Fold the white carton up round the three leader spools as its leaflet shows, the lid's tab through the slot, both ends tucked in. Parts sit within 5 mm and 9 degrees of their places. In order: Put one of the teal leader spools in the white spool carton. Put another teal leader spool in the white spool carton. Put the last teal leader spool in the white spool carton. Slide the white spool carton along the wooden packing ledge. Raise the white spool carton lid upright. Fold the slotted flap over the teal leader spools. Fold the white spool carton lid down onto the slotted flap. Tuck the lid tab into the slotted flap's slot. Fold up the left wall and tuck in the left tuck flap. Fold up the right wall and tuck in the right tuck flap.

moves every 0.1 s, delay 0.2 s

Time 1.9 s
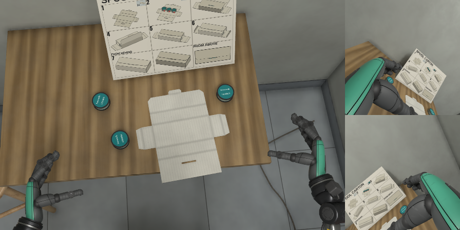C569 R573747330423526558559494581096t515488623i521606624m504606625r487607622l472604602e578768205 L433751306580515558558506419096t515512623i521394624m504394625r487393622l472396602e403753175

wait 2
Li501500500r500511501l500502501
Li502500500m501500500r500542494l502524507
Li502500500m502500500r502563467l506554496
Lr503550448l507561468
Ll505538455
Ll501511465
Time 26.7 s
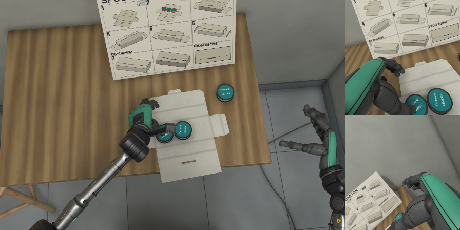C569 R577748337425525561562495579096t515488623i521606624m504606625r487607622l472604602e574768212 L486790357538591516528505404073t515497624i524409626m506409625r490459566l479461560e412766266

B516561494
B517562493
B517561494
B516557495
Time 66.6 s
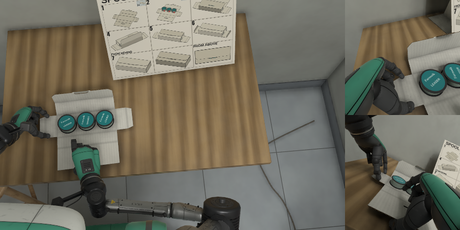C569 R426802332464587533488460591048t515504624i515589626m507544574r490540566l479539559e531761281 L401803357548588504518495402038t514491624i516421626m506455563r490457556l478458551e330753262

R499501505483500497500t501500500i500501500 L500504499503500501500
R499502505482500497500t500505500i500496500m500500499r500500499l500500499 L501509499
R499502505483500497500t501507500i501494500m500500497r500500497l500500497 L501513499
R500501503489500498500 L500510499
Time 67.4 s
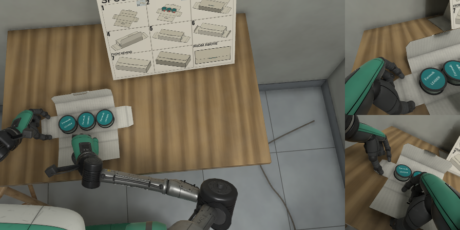C569 R426804333469595499487497599045t515505624i515587626m507544573r491540565l479539558e528757289 L401806357547588509518500402038t516491624i517421626m506455563r490457556l478458551e331755261

hold
hold
R499500501
Rt501502501
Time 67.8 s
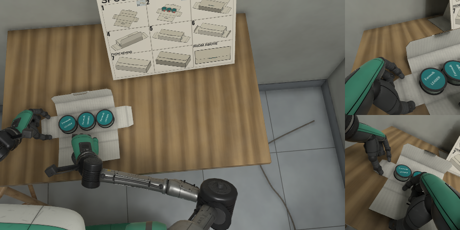C569 R426804333469595499487497599049t515502624i515589626m507544575r490540566l479539559e528758289 L401806357547588509518500402038t516491624i517421626m506455563r490457556l478458551e331755261

hold
hold
Rt500503500
R500500503497499499500t500501500i500499500m500500499
R500502504491499499500t500505500i500495500m500500497r500500498l500500498
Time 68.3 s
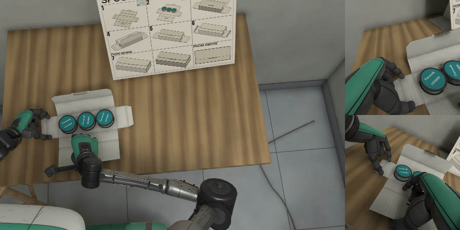C569 R426804333469595499487497599049t515502625i515589626m507544575r490540566l479539559e528758289 L401806357547588509518500402038t516491624i517421626m506455563r490457556l478458551e331755261

R501503505487499498500r500500497
R501503505486499497500i500496500m500500497l501500497
R501502506486499497500i500499500m500500497r500500497
R500503506486499498500t501503500i500504500m500500503r500500502l500500502e493493512
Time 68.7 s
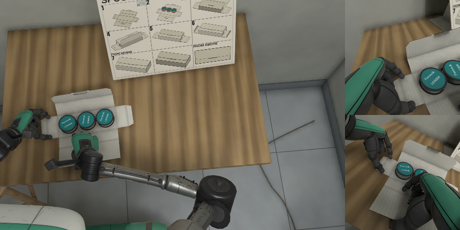C569 R426804334471595486486510598046t514503624i515585626m507544572r491540564l479539558e526756293 L401806357547588509518501402038t517491624i517421626m506455563r490457556l478458551e331755260

R500503506485499498500t501504500i500504500l500500502
R500501507484499497500
R500499509483500496500t500504500l500500501
R499498510482500496500t500504500l500500501
